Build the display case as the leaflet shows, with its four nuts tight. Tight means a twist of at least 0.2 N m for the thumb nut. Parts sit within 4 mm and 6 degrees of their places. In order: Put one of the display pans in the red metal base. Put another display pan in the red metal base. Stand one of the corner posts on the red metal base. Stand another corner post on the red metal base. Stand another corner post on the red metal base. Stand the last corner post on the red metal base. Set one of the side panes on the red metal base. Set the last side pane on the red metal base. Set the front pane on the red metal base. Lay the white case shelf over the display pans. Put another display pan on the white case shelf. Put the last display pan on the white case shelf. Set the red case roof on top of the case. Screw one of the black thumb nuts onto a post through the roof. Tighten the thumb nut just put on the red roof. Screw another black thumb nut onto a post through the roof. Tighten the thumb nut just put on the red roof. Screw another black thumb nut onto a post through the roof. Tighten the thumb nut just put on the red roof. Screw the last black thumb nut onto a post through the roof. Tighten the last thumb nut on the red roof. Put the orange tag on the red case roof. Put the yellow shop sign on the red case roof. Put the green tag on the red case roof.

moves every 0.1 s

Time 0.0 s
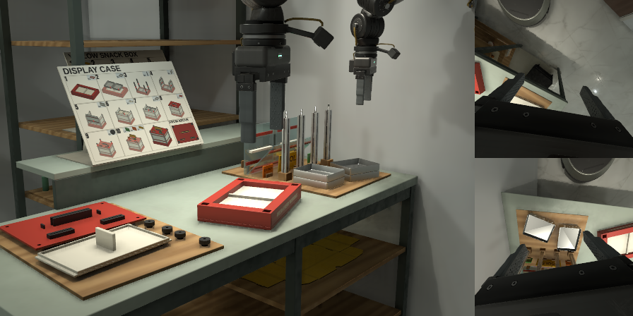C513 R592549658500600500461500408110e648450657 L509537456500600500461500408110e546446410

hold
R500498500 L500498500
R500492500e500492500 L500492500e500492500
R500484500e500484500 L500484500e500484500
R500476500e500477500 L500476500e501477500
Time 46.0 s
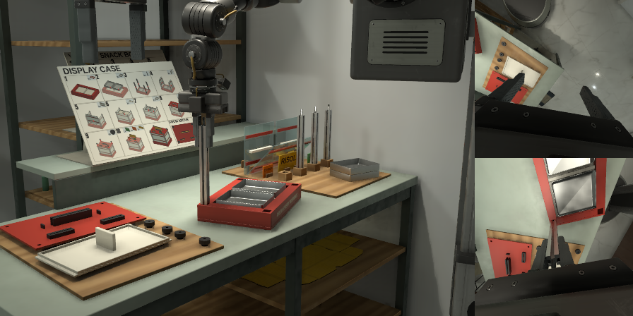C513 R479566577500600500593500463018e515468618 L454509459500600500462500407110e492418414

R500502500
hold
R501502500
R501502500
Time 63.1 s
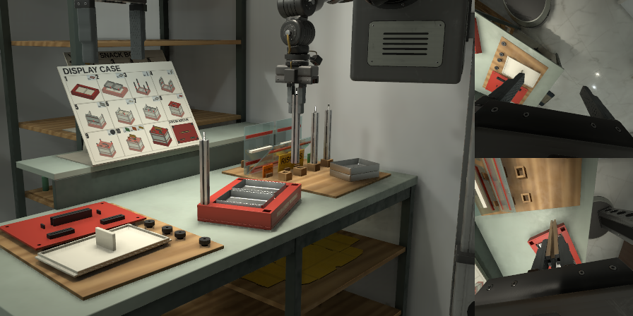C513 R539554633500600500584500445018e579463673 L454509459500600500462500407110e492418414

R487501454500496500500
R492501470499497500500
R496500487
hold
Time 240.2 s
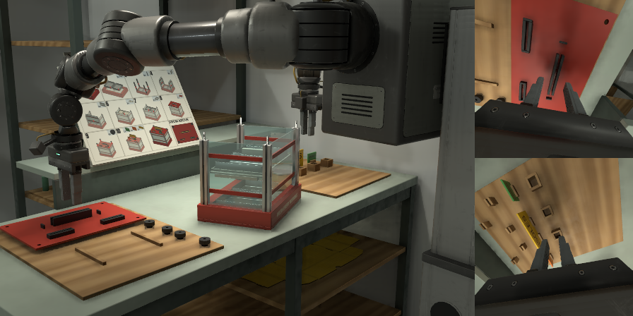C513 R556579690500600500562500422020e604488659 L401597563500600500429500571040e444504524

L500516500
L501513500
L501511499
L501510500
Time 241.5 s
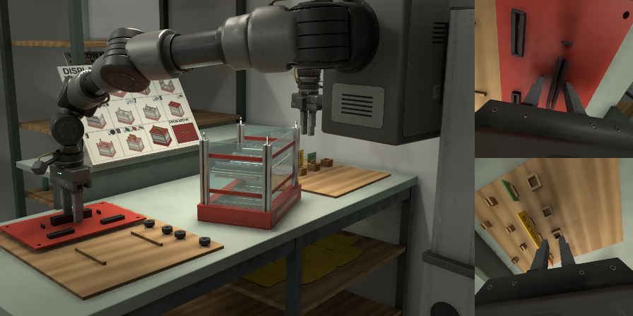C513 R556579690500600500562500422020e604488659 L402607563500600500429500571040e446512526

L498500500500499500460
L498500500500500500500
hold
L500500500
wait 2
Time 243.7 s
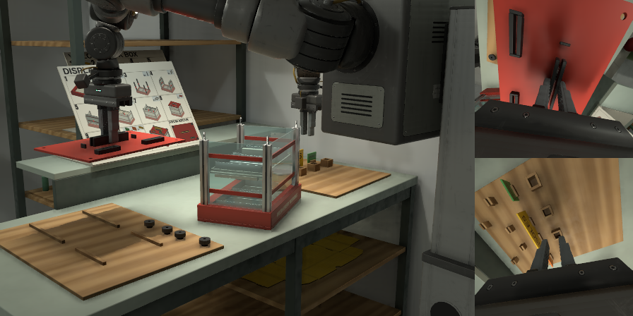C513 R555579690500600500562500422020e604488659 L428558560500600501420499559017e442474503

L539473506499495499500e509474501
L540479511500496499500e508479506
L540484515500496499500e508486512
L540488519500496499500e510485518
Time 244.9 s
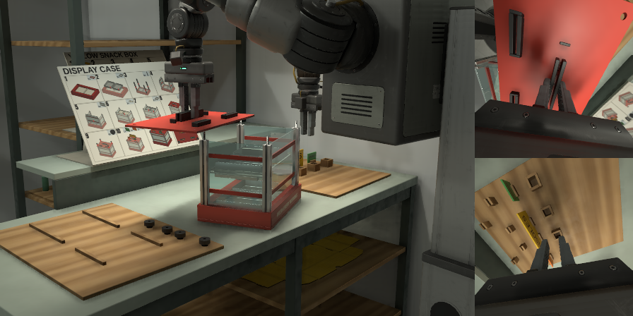C513 R555579690500600500562500422020e604488659 L473548581500600500411500546017e454460524

L539496522500497500500e516497529
L538497521500497499500e517497528
L537498520500497499500e518498527
L536498520500497499500e519499527
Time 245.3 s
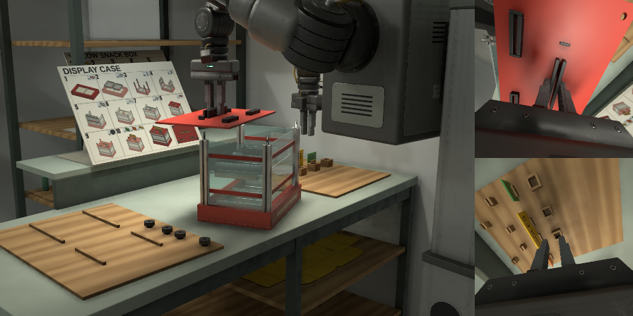C513 R555579690500600500562500422020e604488659 L487548590500600500409500541017e461459535

L536497519500497500500e520499526
L536497519500497500500e521499525
L533497517500497500500e520499523
L528497515e517499519
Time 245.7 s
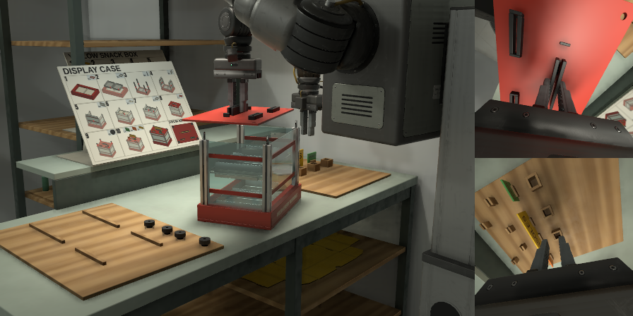C513 R556579690500600500562500422020e604488659 L501547597500600500407500537017e469459546

L521499511501498500500e514500515
L516501508e510501511
L511504506e507503509
L507506504500500499500e504505507
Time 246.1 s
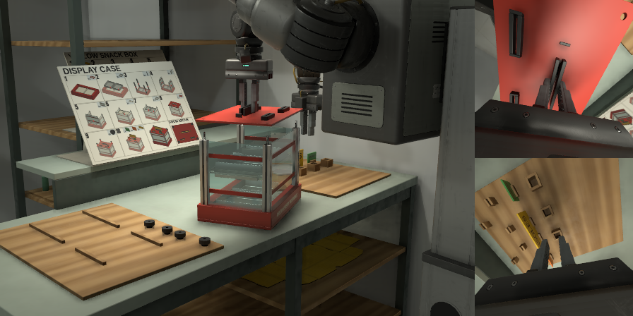C513 R555579690500600500562500422020e604488659 L507548601500600501407500536017e474459551

L503509502e501507505
L501509500e499506503
L500508499
L500507499
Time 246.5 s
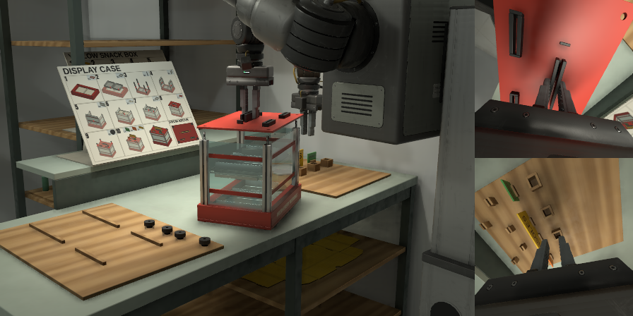C513 R555579690500600500562500422020e604488659 L507552601501600501407500536017e474462552

hold
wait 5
L501498499
hold
hold
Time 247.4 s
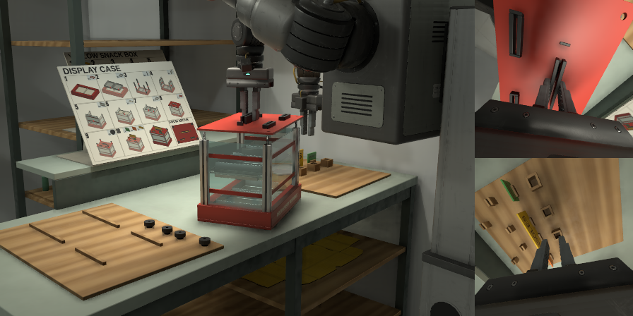C513 R555579690500600500562500422020e604488659 L507553601501600501407500536017e473463553

hold
L500499499
L500500499
L499501499
hold
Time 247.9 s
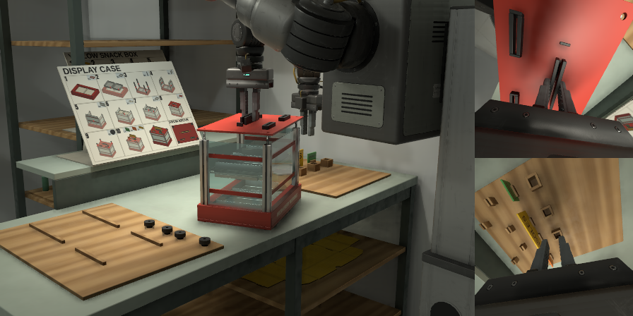C513 R555579690500600500562500422020e604488659 L507554601501600501407500536017e473463553

hold
L500499499
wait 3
L500499499
hold
L500499499
L500500499
hold
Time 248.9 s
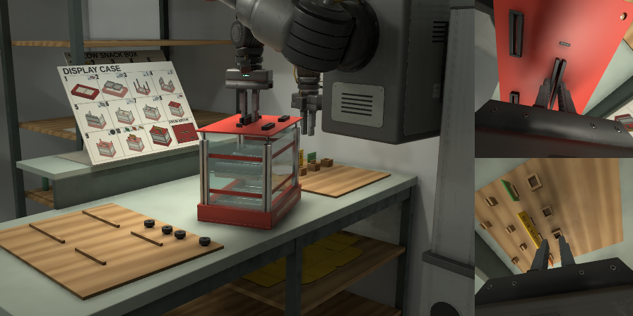C513 R556579690500600500562500422020e604488659 L507554600501600501407500536017e473464553

L500501500
L500502500
L500502499
L500502499
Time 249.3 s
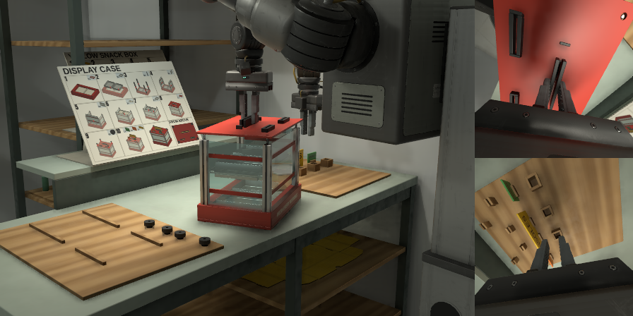C513 R556579690500600500562500422020e604488659 L507555600501600501407500536017e473464553

L500502499
hold
L500500500
hold
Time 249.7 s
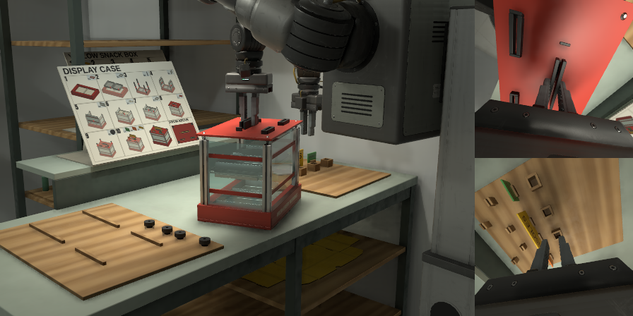C513 R555579690500600500562500422020e604488659 L506556600501600501407500536017e472465553

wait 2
L501499499
L501501499
L501503499
L501504499
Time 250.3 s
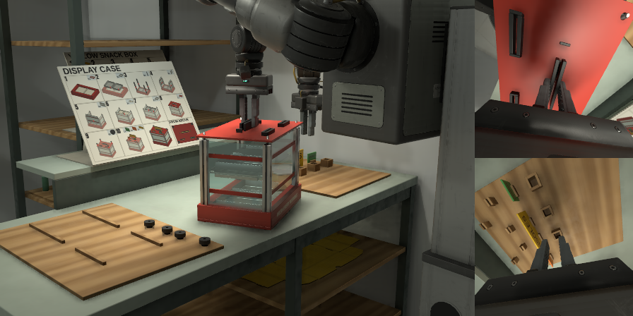C513 R556579690500600500562500422020e604488659 L507558600501600501407500536017e472466553

L501504499
L501504500
L500503500
L500502500
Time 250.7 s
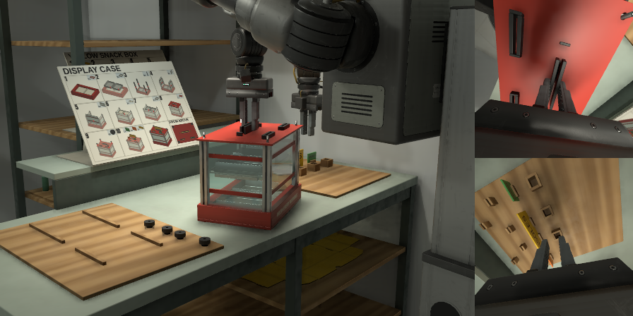C513 R555579690500600500562500422020e604488659 L507559600500600500407500536017e472467554

L500501499
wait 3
L501500500
L501501500500500500517
hold
hold
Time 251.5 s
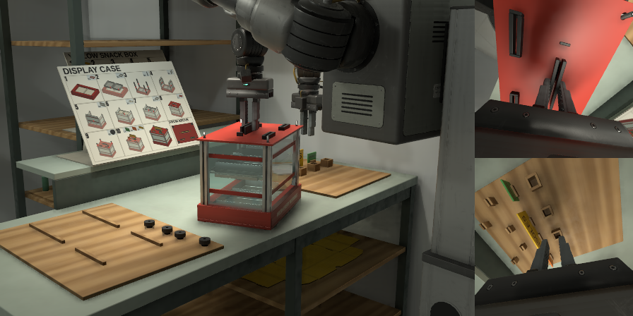C513 R556579690500600500562500422020e604488659 L507560600500600500407500536020e472467554

hold
hold
hold
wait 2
L500493499
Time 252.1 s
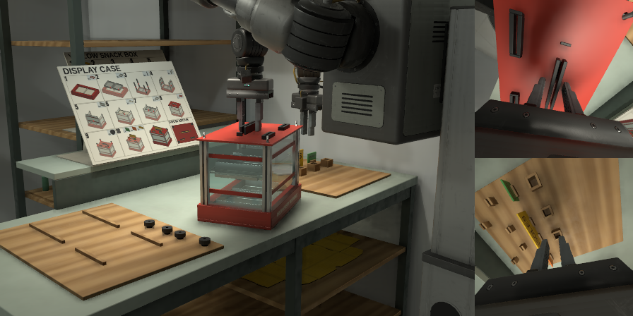C513 R556579690500600500562500422020e604488659 L507560600500600500407500536034e472468554

L500487499
L499481499
L498480499500499500500
L495481497500498500500
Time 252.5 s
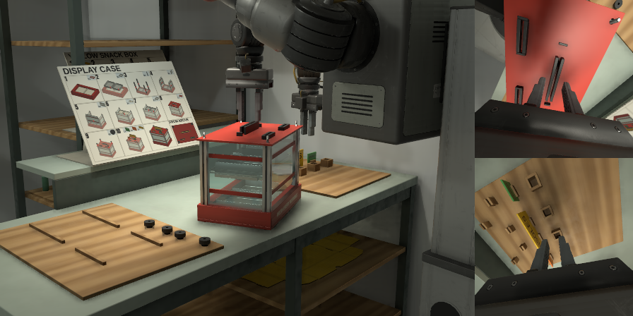C513 R556579690500600500562500422020e604488659 L507552600500600501406500535034e472464552

L492486495500497500504
L487492492500495500500e493492487
L482497489500494500500
L476500484500492500500
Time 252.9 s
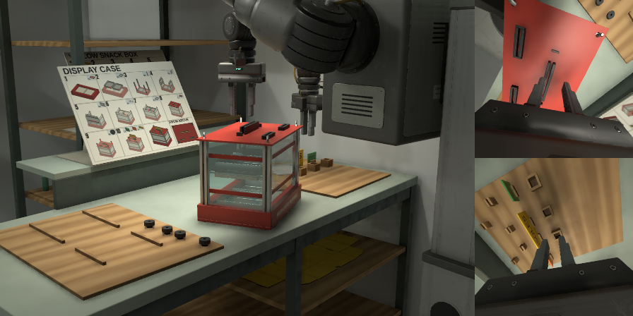C513 R556579690500600500562500422020e604488659 L501550596500600501404500528034e470461547

L471501481500490500503
L466501477500488500500
L463500474500487500500
L460500471499486500500e477499465
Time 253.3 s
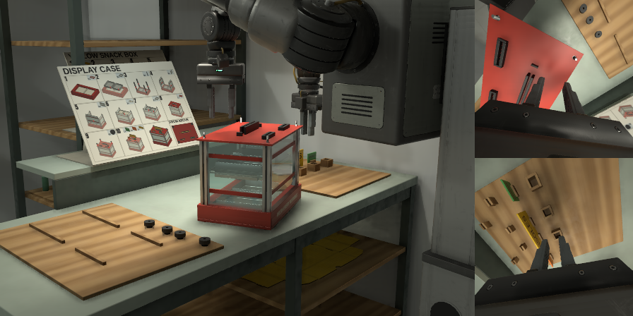C513 R556579690500600500562500422020e604488659 L487550587500600501401500512037e460462537

L459500471499486500500e482491463
L459499472500486500505e485491463
L459498472500486500503e484497463
L460499472500486500500e484503464
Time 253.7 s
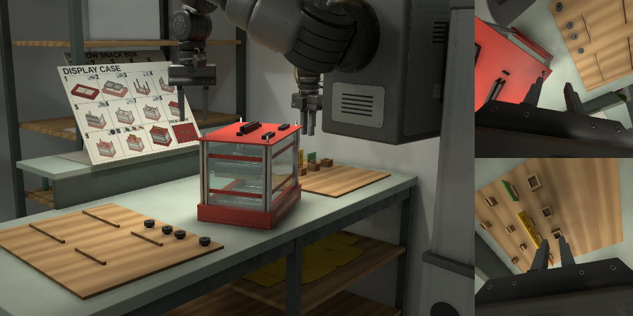C513 R556579690500600500562500422020e604488659 L473550577500600501400500495042e453460522

L460502472500486500500
L463504475500487500500
L467506478499488500500
L473509481499490501500
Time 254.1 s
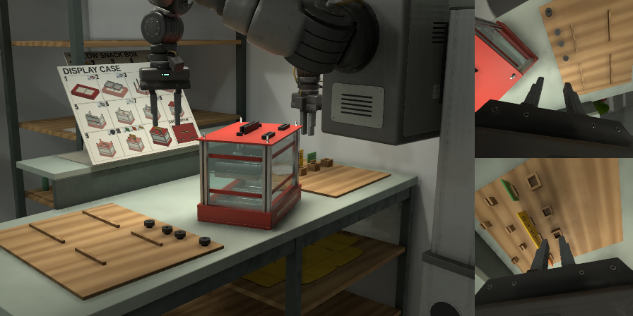C513 R555579690500600500562500422020e604488659 L457551566501600500403501475040e448463509

L478513484499492501500
L482518488500493501500
L485523490500495500505e494512493
L489530493500496500500
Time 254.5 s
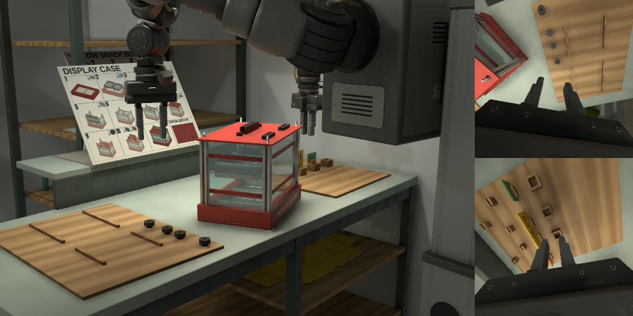C513 R556579690500600500562500422020e604488659 L450559562500600500406500467040e444468505

L493536495
L497543498
L499547500
L500548500
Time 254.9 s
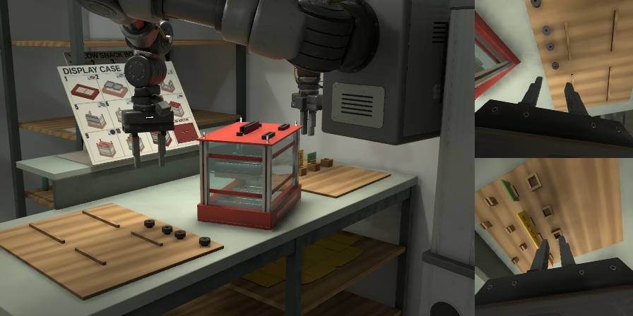C513 R556579690500600500562500422020e604488659 L448577561500600500406500466045e442478507

L500547500e494535506
L500543500501499500503
L499537500
L499531500
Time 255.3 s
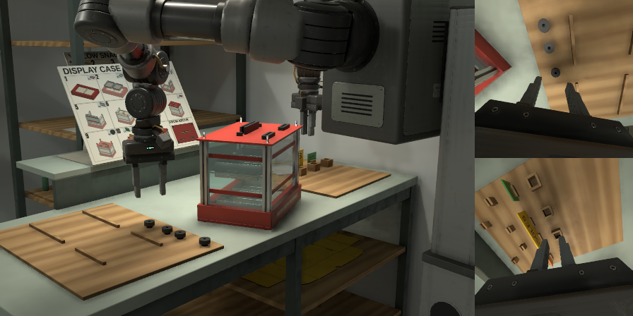C513 R555579690500600500562500422020e604488659 L448593561501600500406501465048e440490509

L500526500500500501494
L501522500
L501518500
L500513500
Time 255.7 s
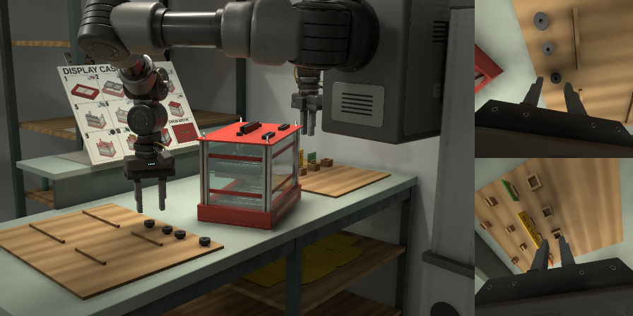C513 R556579690500600500562500422020e604488659 L448601561500600500406500465042e440497511

L500509499
L500505500
hold
hold
hold
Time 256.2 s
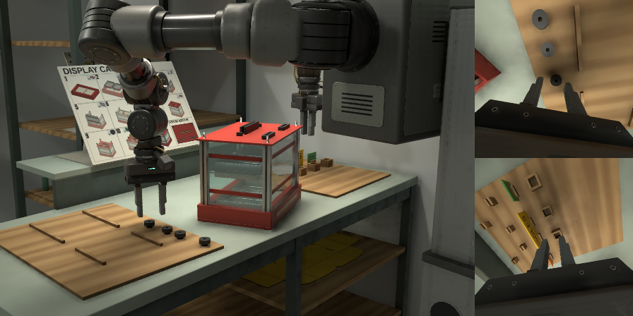C513 R556579690500600500562500422020e604488659 L448603561500600500406500465042e440498512

L499503499
L498506498
L498509498
L498508499
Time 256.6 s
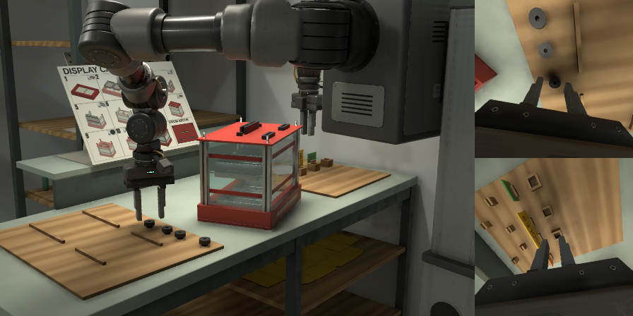C513 R556579690500600500562500422020e604488659 L448606560500600500406500465042e440500512

L499508500
L500508500
L500508500
L500506500
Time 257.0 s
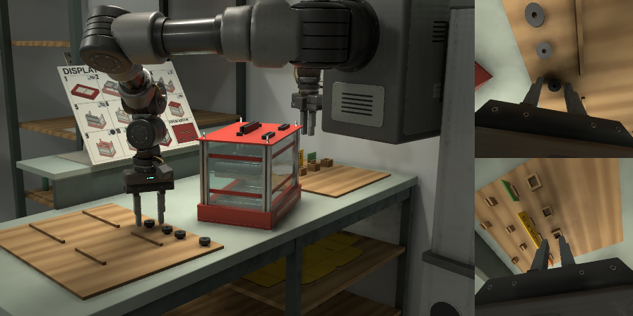C513 R556579690500600500562500422020e604488659 L447609561500600500406500465042e440502512

L500503500
hold
hold
L500500500500500500496
hold
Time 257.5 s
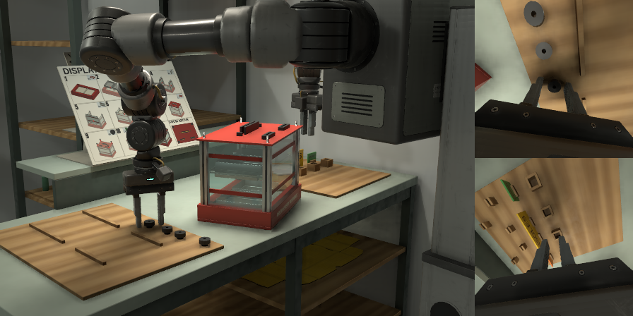C513 R556579690500600500562500422020e604488659 L447610561500600500406500465039e440503512

L499500500500500500495
L500500500500500500495
L500500499500500500495
L500500499500500500495
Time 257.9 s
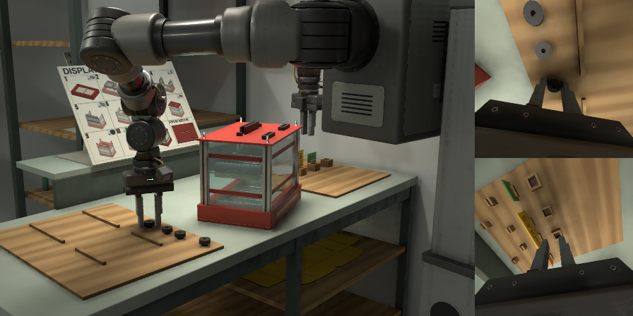C513 R556579690500600500562500422020e604488659 L447610561500600500406500465029e441503512

L500500500500500500495
L500500500500500500495
L500500500500500500495
hold
L500500500500500500495
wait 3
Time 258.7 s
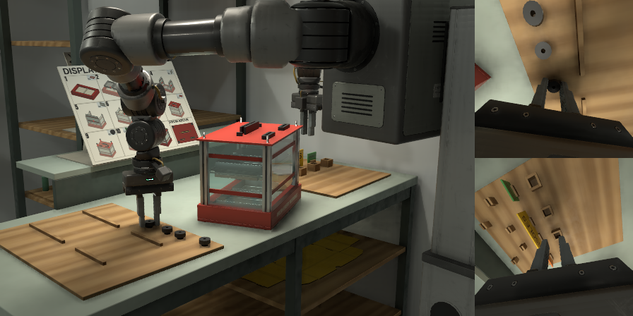C513 R556579690500600500562500422020e604488659 L447610561500600500406500465024e441503512

L500494500
L500488500
L500483501
L501481501
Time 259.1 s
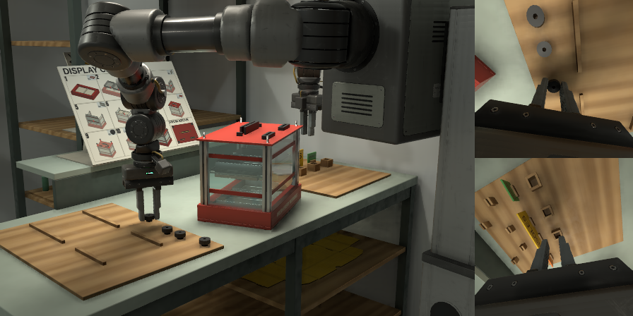C513 R555579690500600500562500422020e604488659 L447606561500600500406500465024e440500511

L501477501
L500471501
L500463500
L500456499
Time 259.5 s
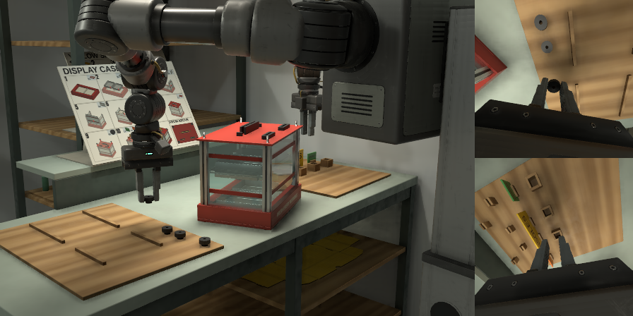C513 R555579690500600500562500422020e604488659 L447592561500600500406500465024e440494509

L500452499
L500450499e503468491
L500452499e504469492
L500454499e504471492
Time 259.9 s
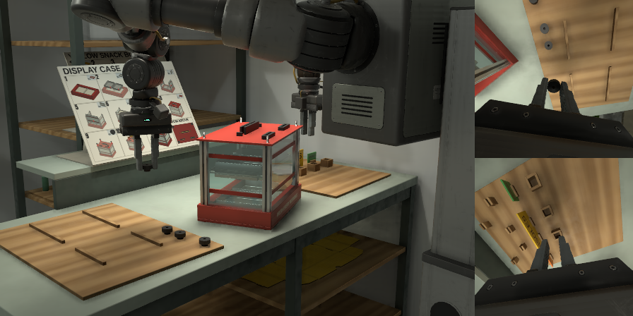C513 R556579690500600500562500422020e604488659 L447573560500600500406500465024e441482505

L501456499e505474493
L501457500e507471495
L504462501e509470498
L508466503e509472500
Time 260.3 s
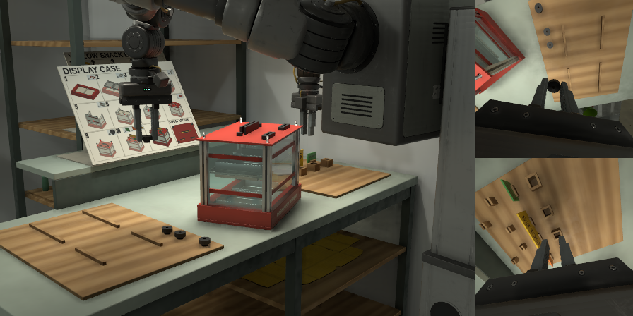C513 R555579690500600500562500422020e604488659 L448557561500600500406500465024e443471502

L512474505e507480503
L516480508500499500500e507485507
L520487511500498500500e509483512
L525492513500498499500e510483516
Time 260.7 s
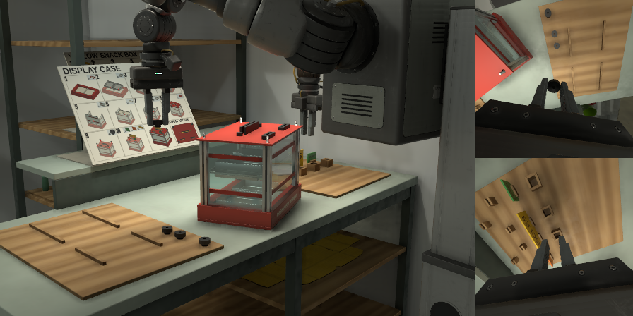C513 R556579690500600500562500422020e604488659 L454550563500600500407500464024e446463505

L529495516500498499500e510488519
L532497517500498500500
L533499516500497500500
L533499516
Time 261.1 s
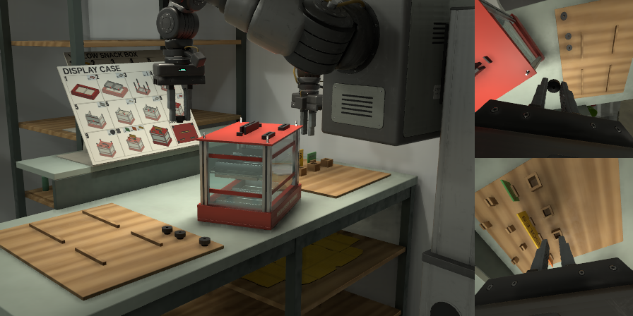C513 R556579690500600500562500422020e604488659 L467549570500600500408500460024e450460513

L531500514500498499500
L527500513500498500500
L523500511500498500500
L518500509
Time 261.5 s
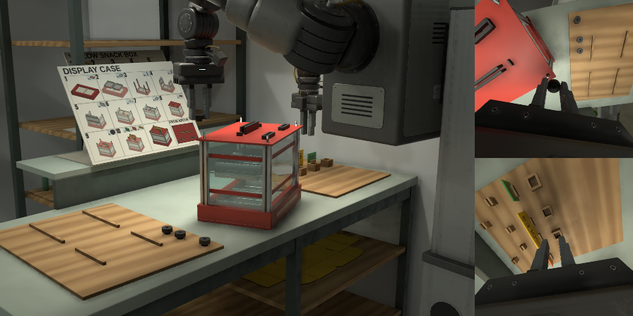C513 R556579690500600500562500422020e604488659 L477549575500600500409500458024e453459522

L512504507e505499511
L507508505
L503510503
L501510502501499500500
